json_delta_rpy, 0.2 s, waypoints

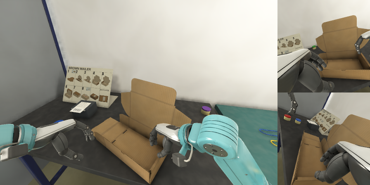R 451 -104 953, 7 25 -97, 95 28 14, 30, tips 15 25 125, 21 69 125, 4 70 125. L 444 132 1007, -1 -50 -87, -97 23 -12, 46, tips 14 -16 124, 21 -78 126, 4 -77 125. Base. Head -6 27. Camera 192 -10 1313, 89 -10 -45, -11 -99 0

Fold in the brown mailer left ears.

{"right": {"position": {"x": 2.8, "y": 32.3, "z": -2.6}, "rotation": {"roll": 1.0, "pitch": 1.1, "yaw": -17.3}, "grip": 0.33, "thumb": {"thumb_x": 0.0, "thumb_y": -1.6, "thumb_z": 0.2}, "index": {"index_x": 0.3, "index_y": 0.4, "index_z": 0.7}, "middle": {"middle_x": 0.0, "middle_y": 0.4, "middle_z": 0.1}}, "left": {"position": {"x": 62.4, "y": 73.1, "z": -19.4}, "rotation": {"roll": -8.9, "pitch": 0.0, "yaw": 2.7}, "thumb": {"thumb_x": 0.1, "thumb_y": 0.3, "thumb_z": 0.0}, "index": {"index_x": 0.0, "index_y": -0.1, "index_z": 0.0}, "middle": {"middle_x": 0.0, "middle_y": 0.0, "middle_z": 0.7}}, "base": {"forward": -0.3, "left": -0.3, "turn_left": 0.0}}
